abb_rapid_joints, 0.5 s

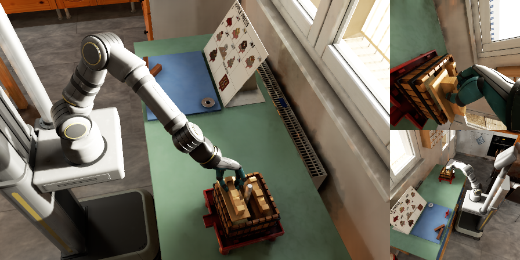R joints 164 -29 120 107 76 25 -106, 489 -288 198, 2 -49 -87, 100 6 0, 15, tips 13 26 104, 18 53 105, 3 54 105. Torso joints 535. Base. Camera 289 -677 987, 14 61 -78, 98 -22 1
MoveAbsJ [163.9,-28.9,120.4,107.5,75.7,25.0,-105.9], vmax, fine, tool0;
g_MoveTo 14.7;
Set_thumb [12.6,26.4,103.6];
Set_index [18.1,53.3,104.7];
Set_middle [3.4,53.9,105.1];
Set_torso [535.2];
Set_base [0.0,0.0,0.0];

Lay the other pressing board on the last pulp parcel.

MoveAbsJ [164.4,-30.8,120.5,107.6,81.0,25.2,-109.7], vmax, fine, tool0;
g_MoveTo 0.4;
Set_thumb [13.9,44.3,96.8];
Set_index [16.9,41.0,100.5];
Set_middle [3.8,47.5,102.7];
Set_torso [536.3];
Set_base [0.0,-0.1,0.0];
